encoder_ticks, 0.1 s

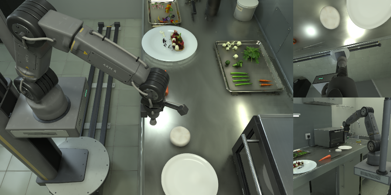R joints 28 19 9 99 -3 62 -18, 497 -167 1065, -1 0 -100, 0 -100 0, 40. Torso joints 505. Base. Camera 481 -581 1745, -1 61 -79, 100 0 -1
2369,2269,2149,3171,2009,2758,1841,40,505,0,0,2048

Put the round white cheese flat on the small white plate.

2331,2352,2152,3084,1995,2760,1882,40,505,0,0,2048
